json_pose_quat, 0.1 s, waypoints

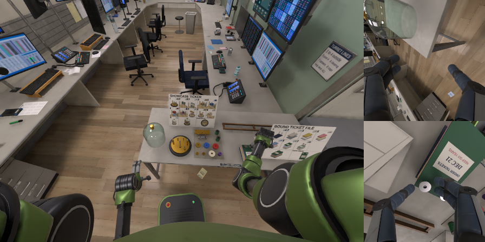R 450 -600 84, -3 4 -100, -50 87 5, 39, tips 0 -28 145, 12 28 146, -12 27 146. L 326 241 146, 70 7 -71, -71 -6 -70, 98, tips 0 58 145, 12 -57 146, -12 -57 147. Base. Camera 104 -8 959, 58 -5 -81, -9 -100 0
{"right": {"position": [0.450, -0.600, 0.084], "rotation": [0.009, 0.256, -0.966, -0.022], "gripper": 0.039, "thumb": [0.000, -0.028, 0.145], "index": [0.012, 0.028, 0.146], "middle": [-0.012, 0.027, 0.146]}, "left": {"position": [0.326, 0.241, 0.146], "rotation": [0.281, -0.683, 0.625, -0.253], "gripper": 0.098, "thumb": [0.000, 0.058, 0.145], "index": [0.012, -0.057, 0.146], "middle": [-0.012, -0.057, 0.147]}, "base": [0.000, 0.000, 0.000]}

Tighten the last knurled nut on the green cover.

{"right": {"rotation": [0.006, 0.278, -0.960, -0.020], "thumb": [0.000, -0.029, 0.145], "index": [0.012, 0.029, 0.146]}, "left": {"position": [0.326, 0.242, 0.147], "rotation": [0.279, -0.686, 0.622, -0.255], "gripper": 0.099, "thumb": [0.000, 0.059, 0.145], "index": [0.012, -0.058, 0.146]}, "base": [0.000, 0.001, 0.000]}
